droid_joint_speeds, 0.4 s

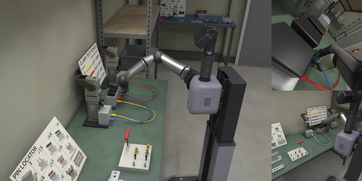R joints 118 39 24 77 94 76 -46, 516 -397 897, 4 -1 -100, -28 -96 0, 9, tips 11 27 105, 21 49 106, 6 49 106, -8 36 47. Torso joints 769. Base. Camera 528 1360 1893, -5 -88 -48, -100 5 1

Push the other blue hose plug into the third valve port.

[0.31, 0.19, -0.16, 0.55, -0.16, 0.02, 0.27, 1.00, 0.004, 0.001, 0.000, 0.000, 0.000, 0.000, 0.002, -0.004, -0.002, 0.000, 0.000, 0.000, 0.000, 0.001, 0.000, 0.003]
